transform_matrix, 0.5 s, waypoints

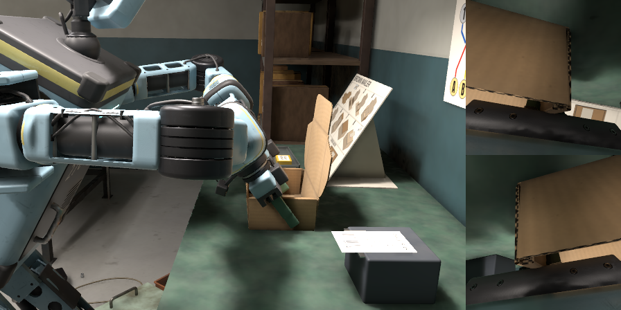R 551 -76 885, 60 -2 -80, 3 100 0, 9. L 556 134 885, 61 -1 -79, 2 100 1, 10. Base. Camera 422 -941 1253, 1 97 -26, 100 0 1
right matrix: -0.803 0.029 0.596 0.551 0.024 1.000 -0.017 -0.076 -0.596 0.001 -0.803 0.885; gripper: 0.009
left matrix: -0.793 0.024 0.608 0.556 0.022 1.000 -0.011 0.134 -0.608 0.005 -0.794 0.885; gripper: 0.010
base: 0.000 0.000 0.000

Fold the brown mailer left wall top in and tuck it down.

right matrix: -0.787 0.028 0.616 0.531 0.022 1.000 -0.018 -0.074 -0.616 0.000 -0.788 0.909; gripper: 0.031
left matrix: -0.789 0.024 0.614 0.537 0.018 1.000 -0.016 0.135 -0.614 -0.001 -0.789 0.911; gripper: 0.030
